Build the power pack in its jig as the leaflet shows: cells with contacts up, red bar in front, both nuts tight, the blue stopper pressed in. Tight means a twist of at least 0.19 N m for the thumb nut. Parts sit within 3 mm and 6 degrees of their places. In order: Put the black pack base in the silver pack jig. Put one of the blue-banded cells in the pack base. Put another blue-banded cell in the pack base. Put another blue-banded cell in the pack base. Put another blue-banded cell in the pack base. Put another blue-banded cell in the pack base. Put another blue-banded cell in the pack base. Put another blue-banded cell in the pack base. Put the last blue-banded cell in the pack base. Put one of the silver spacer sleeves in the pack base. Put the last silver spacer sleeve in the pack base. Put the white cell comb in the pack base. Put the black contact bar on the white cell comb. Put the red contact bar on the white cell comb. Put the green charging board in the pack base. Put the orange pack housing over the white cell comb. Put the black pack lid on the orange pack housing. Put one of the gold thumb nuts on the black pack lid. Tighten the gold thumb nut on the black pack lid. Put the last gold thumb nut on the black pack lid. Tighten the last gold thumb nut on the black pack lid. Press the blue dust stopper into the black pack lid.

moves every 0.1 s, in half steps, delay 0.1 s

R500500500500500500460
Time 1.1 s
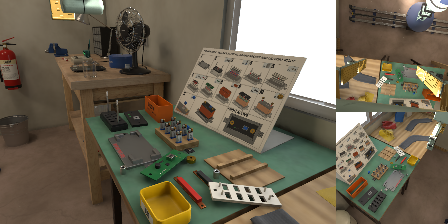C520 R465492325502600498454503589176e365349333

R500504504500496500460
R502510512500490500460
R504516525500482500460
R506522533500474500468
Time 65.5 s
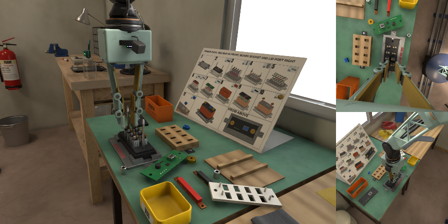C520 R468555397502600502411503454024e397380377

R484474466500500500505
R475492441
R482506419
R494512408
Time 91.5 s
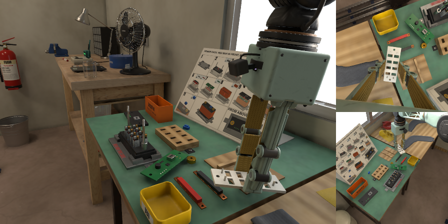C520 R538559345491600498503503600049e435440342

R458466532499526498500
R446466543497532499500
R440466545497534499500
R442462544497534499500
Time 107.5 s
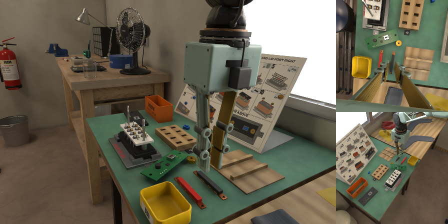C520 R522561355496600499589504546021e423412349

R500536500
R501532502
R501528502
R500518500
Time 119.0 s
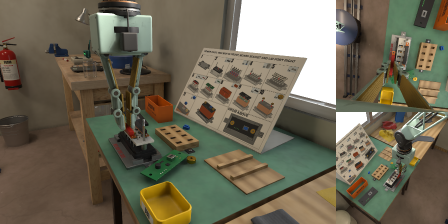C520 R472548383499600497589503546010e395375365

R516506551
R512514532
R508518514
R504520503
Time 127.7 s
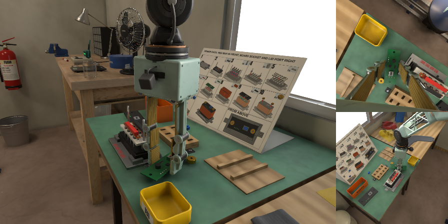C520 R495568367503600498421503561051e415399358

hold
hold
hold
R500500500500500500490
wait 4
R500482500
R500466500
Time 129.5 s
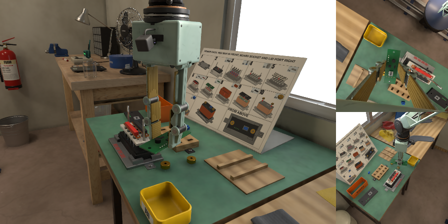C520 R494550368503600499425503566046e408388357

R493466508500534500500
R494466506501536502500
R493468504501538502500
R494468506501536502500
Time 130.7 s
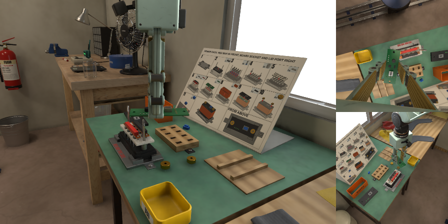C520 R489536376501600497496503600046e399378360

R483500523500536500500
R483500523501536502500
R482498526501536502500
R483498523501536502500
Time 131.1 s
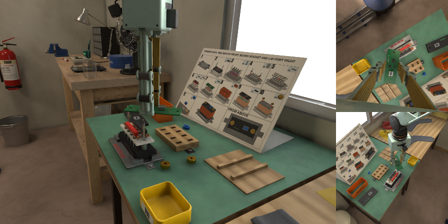C520 R486536381500600497523503597046e397377363

R482498521500536500500
R484500520500536500500
R483498523500536500500
R484498525501536502500
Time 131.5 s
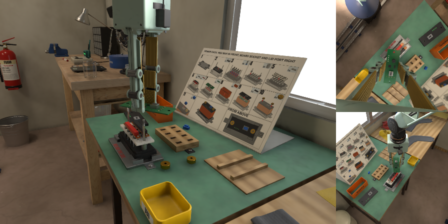C520 R483535386499600497548503588046e395375366

R483500523501536502500
R484500522501536502500
R484500522500536500500
R483498523500534500500
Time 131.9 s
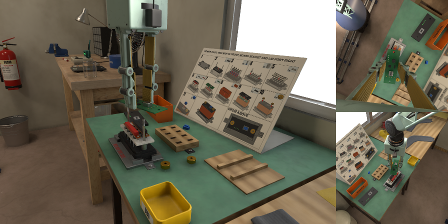C520 R480535391498600497570503571046e393374369

R482500521500532500500
R484500517500530500500
R489502513503522501500
R494506510503514501500
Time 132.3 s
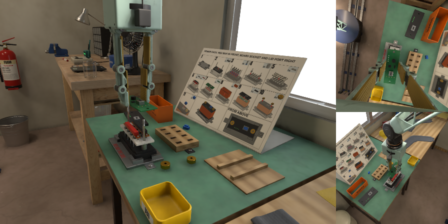C520 R477535395498600497586503552046e391372371

R498512505
R499516503500502500500
R500512500
hold
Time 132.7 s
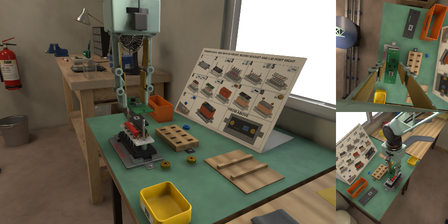C520 R476538396497600498589503546046e392373372

hold
hold
R498504501
R498508501
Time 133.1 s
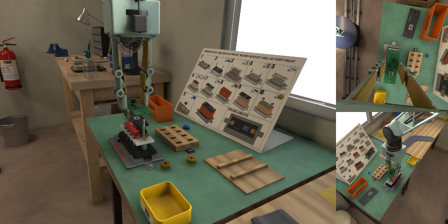C520 R476538396497600498589503546046e392374372

R498512501
R500512500
R500512500
R499510498
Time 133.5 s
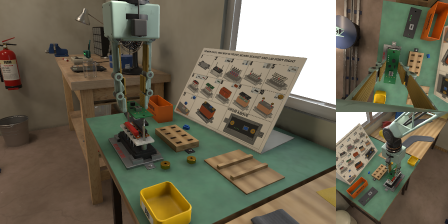C520 R476541396497600498589503546046e393375373

R499506498
hold
hold
R498502501
R498506501
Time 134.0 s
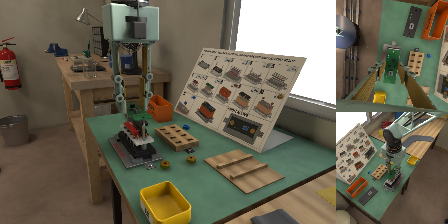C520 R475542396497600498589503546046e393375373

R501508502
R501506502
R500506500
R500506500
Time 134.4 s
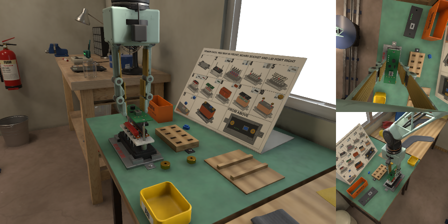C520 R475543396497600498589503546046e394376373

hold
R500500500
hold
hold
R500510500
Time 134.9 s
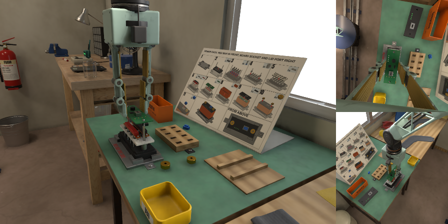C520 R475544396497600498589503546046e394376373

R500520500
R500526500
R500524500
R500520500
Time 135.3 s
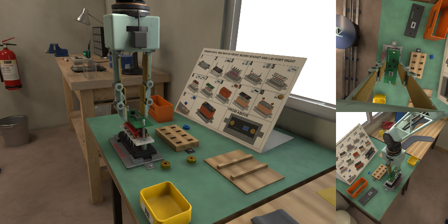C520 R475547396497600498589503546046e396378373

R502518499
R500512500
R500508500
R500506500
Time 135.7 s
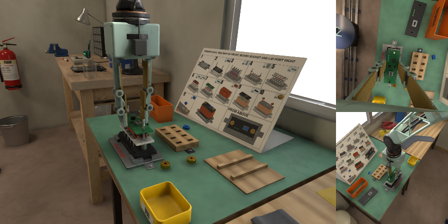C520 R476551396497600498589503546046e398380374

R500506500
hold
R500502500
hold
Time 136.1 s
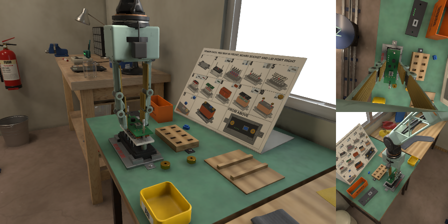C520 R475553396497600498589503546046e398381374

hold
R500500500500502500514
hold
hold
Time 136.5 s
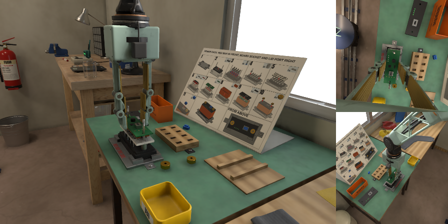C520 R475553396497600498589503545054e398381374

hold
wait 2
R500482500
R498464501
R498446501
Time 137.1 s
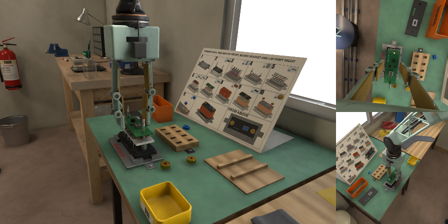C520 R476552396497600498589503545061e398380374

R499444503498500501515
R503446514
R508454532
R514476560
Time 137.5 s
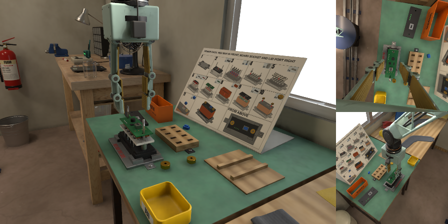C520 R476540397498600498589503545063e392374373

R521494586
R523506599
R522510601
R520514598
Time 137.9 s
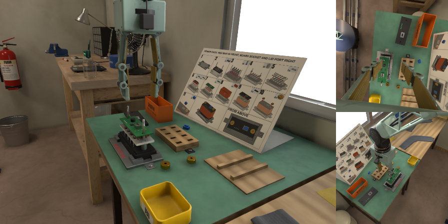C520 R479537413497600497589504545076e393378382

R520518598504502498500
R522520597504504498500
R523520599503506496500
R521522600
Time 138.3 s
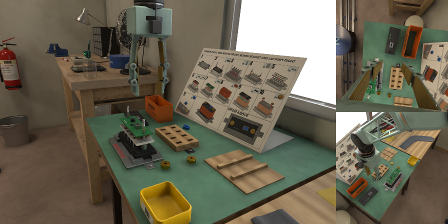C520 R484540434496600497590505544075e396387394

R520520596504504498500
R521520591504504498500
R520524580
R511526560504502498500
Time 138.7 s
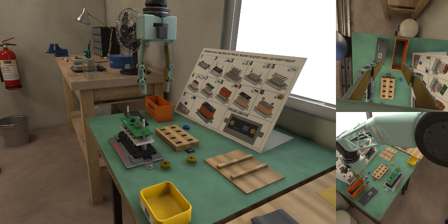C520 R489544454496600497591505541076e399398406

R508532536
R502538517
R501540506
R498540501
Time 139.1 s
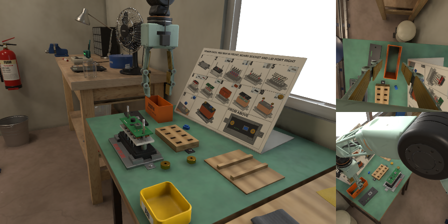C520 R490550463496600497592505540075e402407412

R500540500
R500536500
R502528499
R500516500
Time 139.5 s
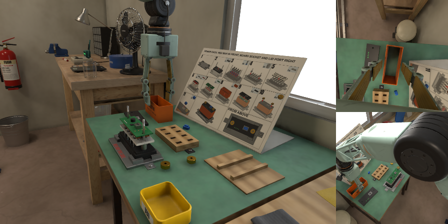C520 R490559464497600498592504540076e404411413

R500508500
hold
hold
R500500500499500498475
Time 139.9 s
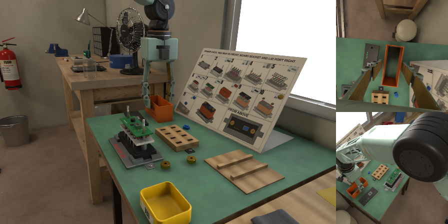C520 R490561463497600498592503540075e404411413

hold
R501500502500500500500
hold
R500500500
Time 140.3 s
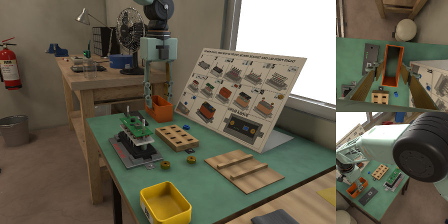C520 R490561464498600498592503540059e404411414

hold
hold
hold
R500484500
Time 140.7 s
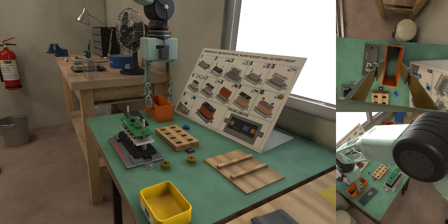C520 R490561464498600498592503540059e404411414

R500464500
R500444500
R501438502
R500438500
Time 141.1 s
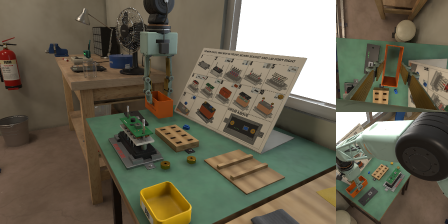C520 R490554464498600499592502540058e402407413

R501440497
R497444481
R492448464
R488454439
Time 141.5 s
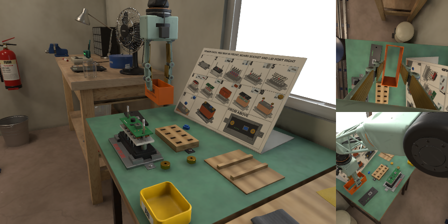C520 R490541462498600498592503540058e399400410

R486456419
R486460410
R485460408
R484468406
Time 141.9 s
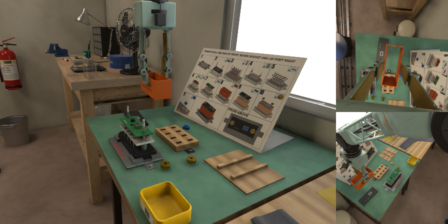C520 R487532447499600499592501540058e395388399

R482478403497498504500
R481486401497496504500
R480492399496496502500
R479498400496496502500
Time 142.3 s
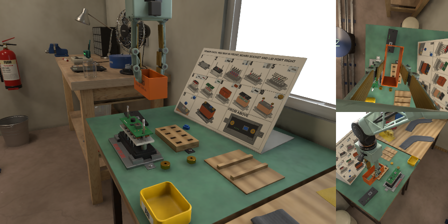C520 R484527427498600500591502541058e391378387

R477500401496496502500
R476500404496496502500
R478502412496496502500
R485504429496496502500
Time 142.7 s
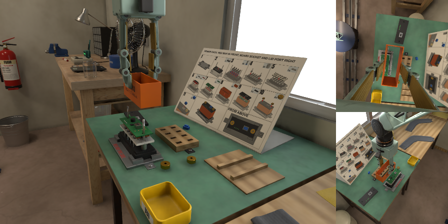C520 R479527406498600499590502544058e388371376

R491510448
R495516473
R497526490
R500530500
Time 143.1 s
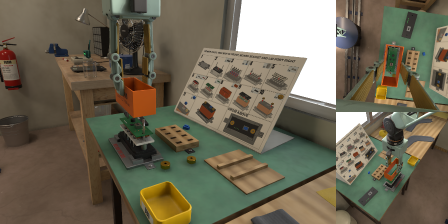C520 R476529394498600499589503546058e388369370

R501530502
R501530502
R500530500
R500526500
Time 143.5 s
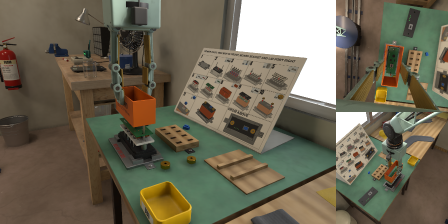C520 R476536394497600498589504546058e391372371

R501522502
R501516502
hold
hold
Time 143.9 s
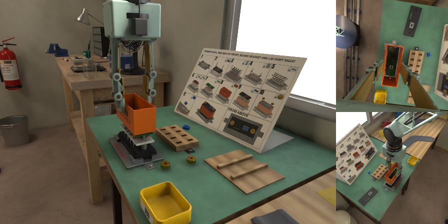C520 R476540395497600498589503546058e393375372

hold
R499508498
R501518497
R502524499
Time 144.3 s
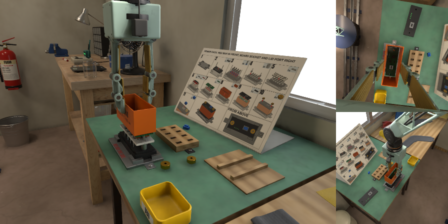C520 R476541394498600498589503546058e393375372

R500522500
R500520500
R500520500
R500522500
